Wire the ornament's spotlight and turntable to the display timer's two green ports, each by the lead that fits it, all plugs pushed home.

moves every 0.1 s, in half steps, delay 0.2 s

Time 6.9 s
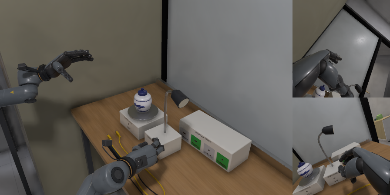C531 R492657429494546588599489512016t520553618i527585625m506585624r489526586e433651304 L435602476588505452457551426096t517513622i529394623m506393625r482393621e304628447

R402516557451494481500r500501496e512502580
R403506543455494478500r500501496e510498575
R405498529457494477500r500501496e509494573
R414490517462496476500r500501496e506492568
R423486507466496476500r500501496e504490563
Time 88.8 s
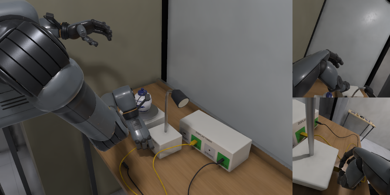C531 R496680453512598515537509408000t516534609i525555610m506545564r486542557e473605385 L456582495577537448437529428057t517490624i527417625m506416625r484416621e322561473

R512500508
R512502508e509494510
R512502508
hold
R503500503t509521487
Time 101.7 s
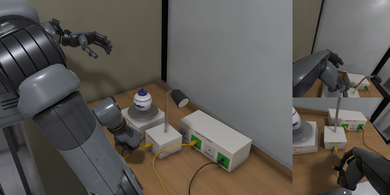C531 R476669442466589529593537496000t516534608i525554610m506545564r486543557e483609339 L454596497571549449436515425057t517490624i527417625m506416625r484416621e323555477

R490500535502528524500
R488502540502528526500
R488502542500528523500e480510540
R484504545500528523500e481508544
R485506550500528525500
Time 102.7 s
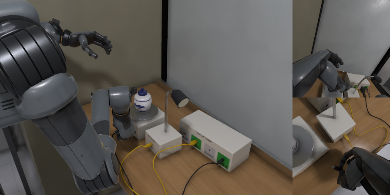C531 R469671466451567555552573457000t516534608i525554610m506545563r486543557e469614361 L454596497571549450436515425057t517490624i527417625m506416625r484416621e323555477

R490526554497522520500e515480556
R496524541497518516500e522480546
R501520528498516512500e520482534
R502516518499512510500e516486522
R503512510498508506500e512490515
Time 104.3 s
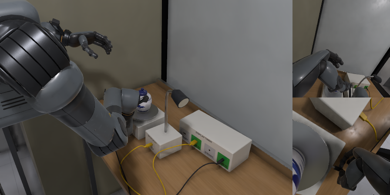C531 R468682486455557569515581443000t516534608i525554610m506545563r486543557e473607382 L454596497571549449436515425057t517490624i527417625m506416625r484416621e323555478

R505498504e513492506
R505498504
R505500504
R505500504
R504500506e512492508
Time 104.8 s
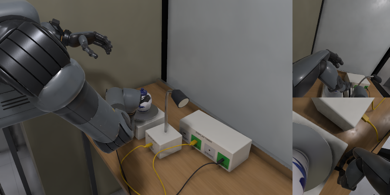C531 R469682487456557569514581443000t516534608i525554610m506545563r486543557e476605383 L454596497571549449436515425057t517490624i527417625m506416625r484416621e323555478

R509500510e517488512
R513500511e514486513
R515498512e513486513
R517496512t508519490i499480483e513486513
R518496510
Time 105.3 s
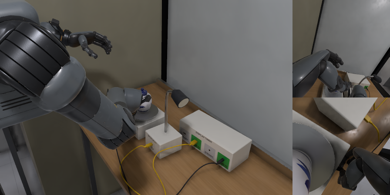C531 R470682488455557569514581443000t515535607i525554610m506545563r486543557e479603385 L454596497571549450436515425057t517490624i527417625m506416625r484416621e323555477

R516498510
R513498506 L506502502
R509498503
R508500501
R506500500
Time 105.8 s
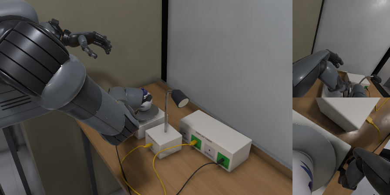C531 R471682489455557569514581443000t514536607i525554610m506545563r486543557e480602387 L454596497571549450436515425057t517490624i527417625m506416625r484416621e323555478

hold
R506500500
hold
R506500502 L500500500
hold
hold
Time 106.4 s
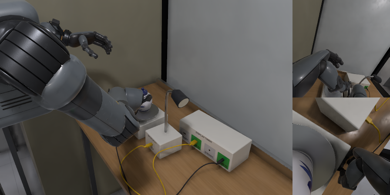C531 R471682489455557569514581443000t515536607i525554610m506545563r486543557e480602386 L454596497571549449436515425057t517490624i527417625m506416625r484416621e323555478

R502498501
R500496500500502500500
R502496501
R506498502
R507498505
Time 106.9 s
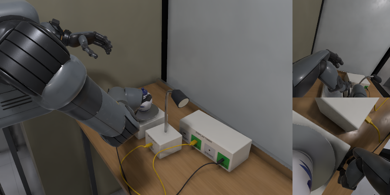C531 R471682489456557570514581443000t515536607i525554610m506545563r486543557e480602386 L454596497571549449436515425057t517490624i527417625m506416625r484416621e323555478

R509498505
R512498508t509518490i499479482
R513498511
R514498509
R513500506
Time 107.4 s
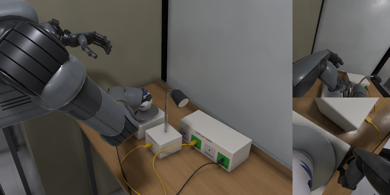C531 R471682489456557569514581443000t515536607i525554610m506545563r486543557e480602386 L454596497571549450436515425057t517490624i527417625m506416625r484416621e323555477

R513498506
hold
R511498506
R509498503
R508500503
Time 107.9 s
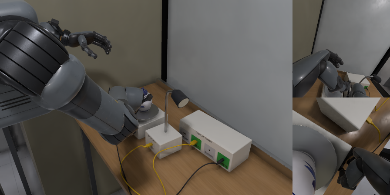C531 R471682489456557569514581443000t516535607i525554610m506545563r486543557e480602387 L453596497571549450436515425057t517490624i527417625m506416625r484416621e323555477

R504500499 L504500501
hold
R504500501
L500500500
hold
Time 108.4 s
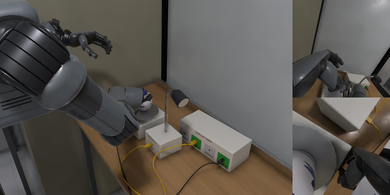C531 R471682489456557570514581443000t516535607i525554610m506545563r486543557e480602386 L454596497571549449436515425057t517490624i527417625m506416625r484416621e323555478

Rt506514493i499483487
Rt502505498i499494496
Rt500499500i500501500
Rt500499500
Rt500498500i500502500
Rt501497500i500502500
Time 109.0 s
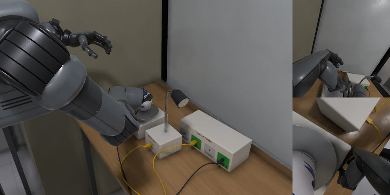C531 R472682489456557570514581443000t516534608i525555610m506545563r486543557e480602386 L454596497571549449436515425057t517490624i527417625m506416625r484416621e323555478

Rt501494501i501507499m500500502r500499502
Rt501489500i501511499m500500506r500499505
Rt501493500i501509499m500498507r500499505
Rt501498500m500499508r500499505
Ri500501500r500499505
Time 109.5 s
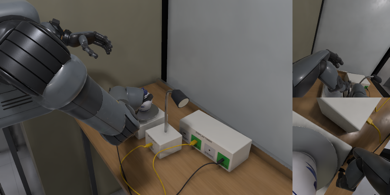C531 R472682490456557570514581443009t516528608i525562609m506545565r487542558e480602387 L454596497571549449436515425057t517490624i527417625m506416625r484416621e323555478

Rm500501504r500499505
hold
Rm500500502
hold
hold
R502494494
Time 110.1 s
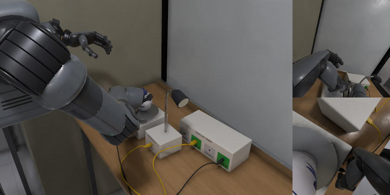C531 R472682490456557570514581443013t517526608i526567609m506544575r487540567e480602387 L454596497571549449436515425057t517490624i527417625m506416625r484416621e323555478

R506488487
R511484481
R510480478
R507480481504496499500
R503482486509494499500
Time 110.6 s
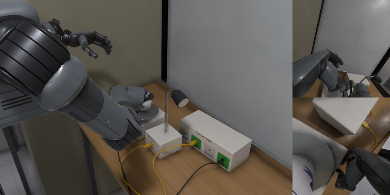C531 R473679486456557570514581443012t517526608i526567609m506544575r487540567e482603383 L454596497571549449436515425057t517490624i527417625m506416625r484416621e323555478

R494478485513490498500
R488472481516486495500
R481466475521482495500e521506446
R472460469523478493500 L501500498
R463458466521478495500
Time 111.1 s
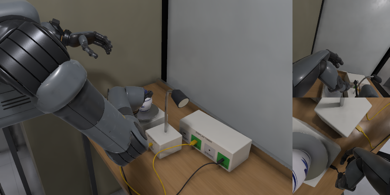C531 R472673482452552571520585452012t517526608i526567609m506544575r487540567e486605372 L454596497571549449436515425057t517490624i527417625m506416625r484416621e323555478

R453454465515478494500
R454458467499482497500
R462468470483490500500
R474478478476498502500e511492517
R484488486477502505500
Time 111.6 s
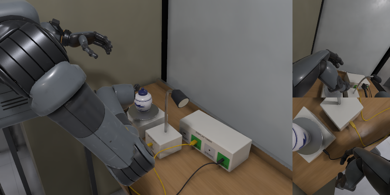C531 R461660472441546566533589467012t517526608i526567609m506544575r487540567e489606359 L454596497571549449436515425057t517490624i527417625m506416625r484416621e323555478

R491492490479504505500
R494492494484504505500
R494492494489502502500
R496492494491502501500
hold
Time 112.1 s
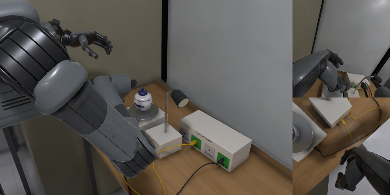C531 R457658468440555558529583451012t517526608i526567609m506544575r487540567e490605364 L454596497571549449436515425057t517490624i527417625m506416625r484416621e323555478

hold
hold
hold
R498500499
hold
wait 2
